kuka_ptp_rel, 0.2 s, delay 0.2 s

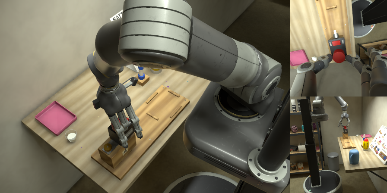R joints -72 44 -58 133 53 48 152, 421 129 219, 0 0 -100, -93 36 0, 38, tips 0 -31 175, 30 95 176, 0 31 179, -30 95 176. Torso joints 985. Base. Camera 2 567 1056, 36 -53 -77, -85 -52 -3

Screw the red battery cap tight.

PTP_REL {A1 3.62, A2 -3.52, A3 4.80, A4 0.13, A5 -3.69, A6 -4.51, A7 -17.53}
GRIP(51.7)
SET_thumb({thumb_x 0.0, thumb_y -3.5, thumb_z 0.0})
SET_index({index_x 0.0, index_y 17.3, index_z -9.1})
SET_middle({middle_x 0.0, middle_y 3.9, middle_z 0.0})
SET_ring({ring_x 0.0, ring_y 15.7, ring_z -8.6})
